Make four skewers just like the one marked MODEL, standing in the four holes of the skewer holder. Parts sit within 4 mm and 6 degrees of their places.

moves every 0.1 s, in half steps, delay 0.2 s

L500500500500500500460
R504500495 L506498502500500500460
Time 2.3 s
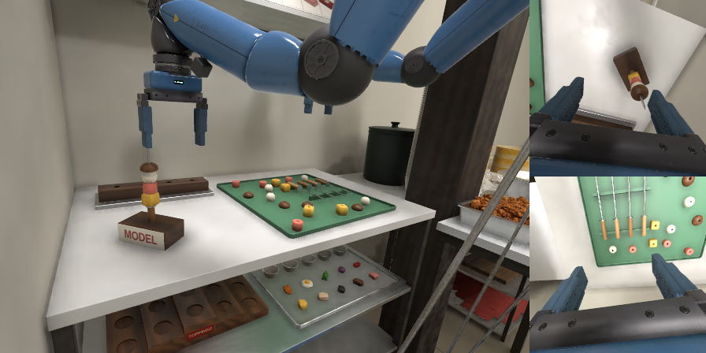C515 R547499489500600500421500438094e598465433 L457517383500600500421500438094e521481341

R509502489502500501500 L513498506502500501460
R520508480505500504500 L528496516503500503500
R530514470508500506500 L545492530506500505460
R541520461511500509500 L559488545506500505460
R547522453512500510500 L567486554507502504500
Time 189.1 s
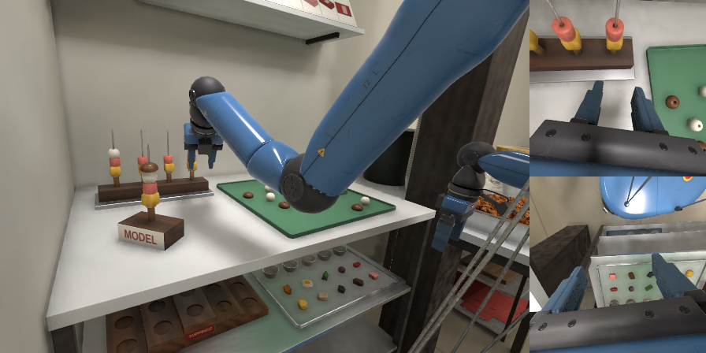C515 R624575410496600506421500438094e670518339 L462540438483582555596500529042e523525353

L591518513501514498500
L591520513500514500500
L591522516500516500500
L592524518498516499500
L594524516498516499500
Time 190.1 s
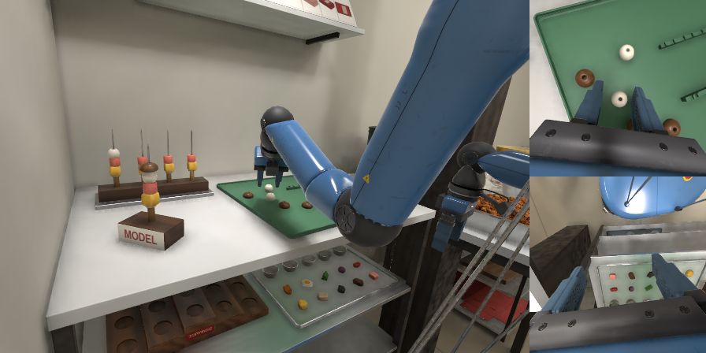C515 R624575410495600506421500438094e670518339 L508554446497582557600500504042e542533345

L497534500
L497524500
L500514500
hold
L501502498
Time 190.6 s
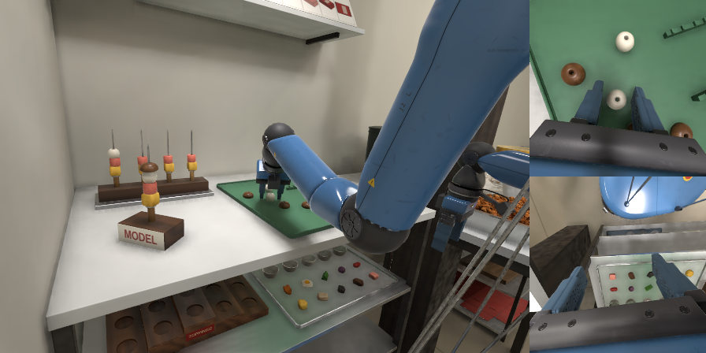C515 R624575410495600506421500438094e670518339 L508562447498582557600500504042e543534343

hold
hold
L500500500500500500482
hold
hold
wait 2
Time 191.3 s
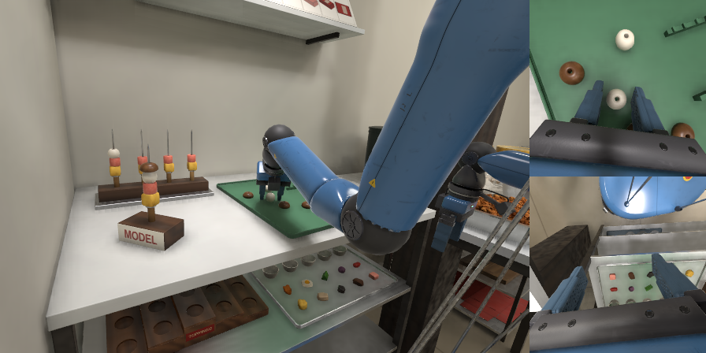C515 R624575410495600506421500438094e670518339 L508563447498582557600500504030e543534343

hold
L500498500500500500493
L500498500500500500504
hold
hold
L500500500
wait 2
L500494500
L499486502
L499474502
L497462500
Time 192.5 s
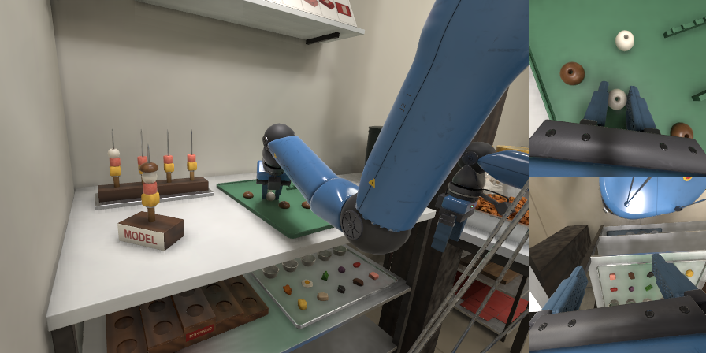C515 R624575410495600506421500438094e670518339 L508561447498582557600500504028e543534344

L478452498500496500500
L454446495500492500500
L432446490500490500500
L418450486500488500500
L411452485500486500500
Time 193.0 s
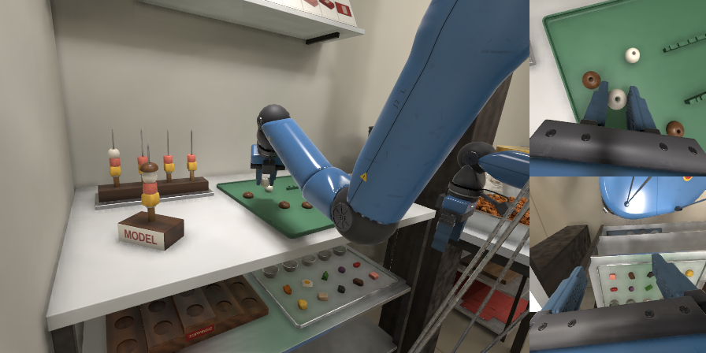C515 R624575410495600506421500438094e670518339 L499548446495582557600500509028e539531348

L409452487500484500500
L411454488500484500500
L414454488500486500500
L414452488500486500500
L412450486499486502500
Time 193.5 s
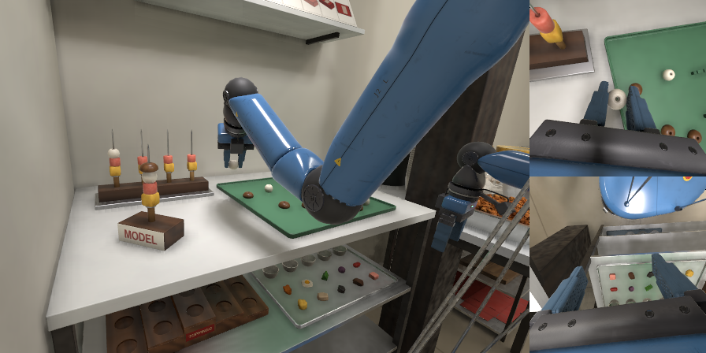C515 R624575410495600506421500438094e670518339 L475535442488582556598499522028e526526354

L412450486499484502500
L414450485500484500500
L414452485500486500500
L414452485500486500500
L414454485500484500500
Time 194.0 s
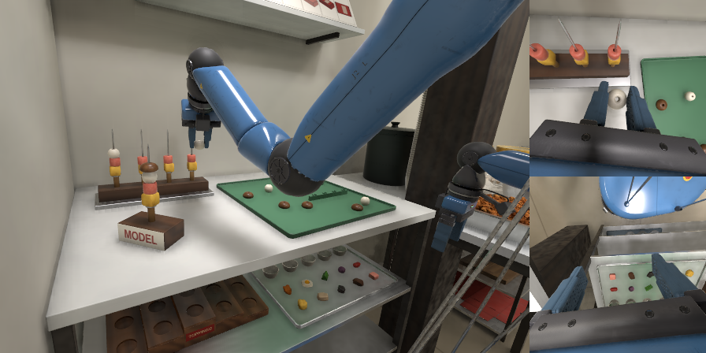C515 R624575410495600506421500438094e670518339 L451522438480582554594500535028e512516360

L412456486502484501500
L412458489500486503500
L413462495499488502500
L419470510500490500500
L428482523502492501500
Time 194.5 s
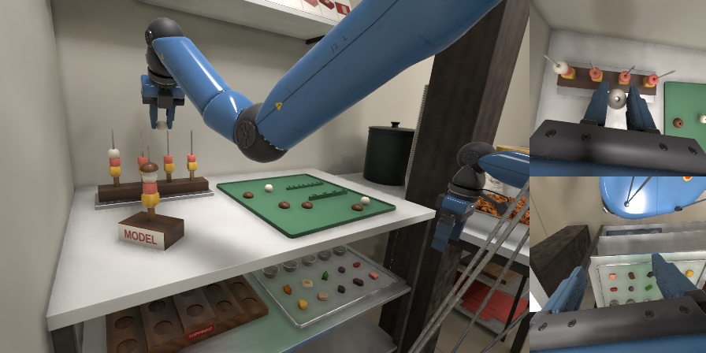C515 R624575410495600506421500438094e670518339 L426510434473582550588500548028e497502363

L451496530
L471508528
L486512520
L495512509
hold
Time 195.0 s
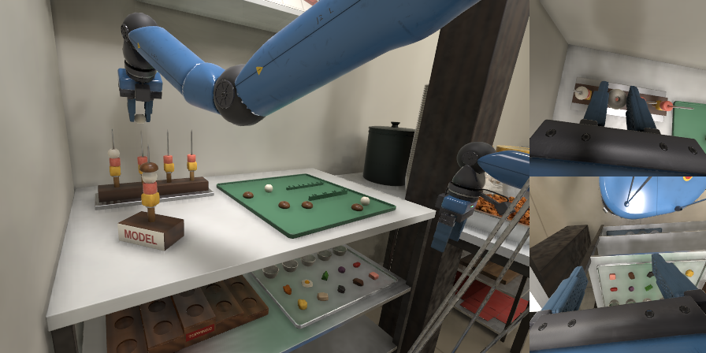C515 R624575410495600506421500438094e670518339 L414510441471582550586500551028e491491367

hold
hold
L503504500
L503506500
L503510500
L503514500
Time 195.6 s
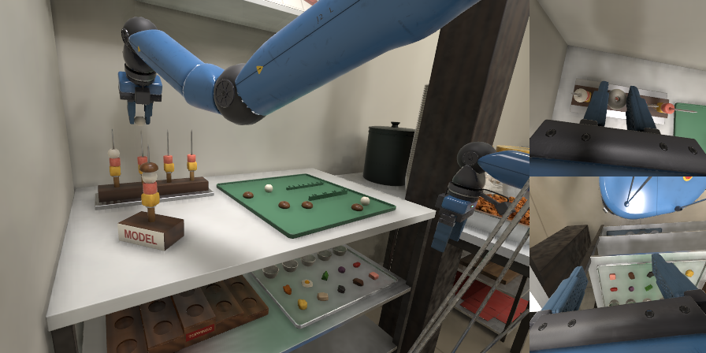C515 R624575410495600506421500438094e670518339 L414511441471582550586500551028e491492367

L500516500
L500516500
L502522501
L502528501
L500538500
